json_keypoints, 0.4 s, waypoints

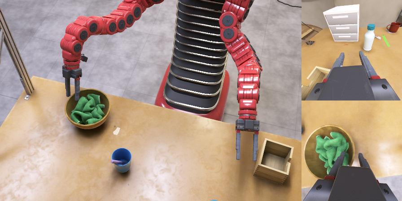R 695 -446 93, 45 6 -89, -29 -93 -21, 44. L 827 323 178, 89 18 -42, 20 -98 0, 48. Camera 1541 177 1409, -56 -17 -81, -29 96 0
{"right": {"points": [640.4, -452.8, 199.9, 704.2, -415.9, 99.9, 685.8, -475.7, 86.6]}, "left": {"points": [720.0, 301.3, 228.4, 833.5, 290.2, 178.0, 819.7, 356.8, 178.1]}}

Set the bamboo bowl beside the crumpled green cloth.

{"right": {"points": [644.5, -455.4, 182.6, 703.6, -416.5, 80.5, 685.2, -476.3, 67.1]}, "left": {"points": [720.0, 301.3, 228.0, 833.6, 290.2, 177.6, 819.8, 356.8, 177.7]}}
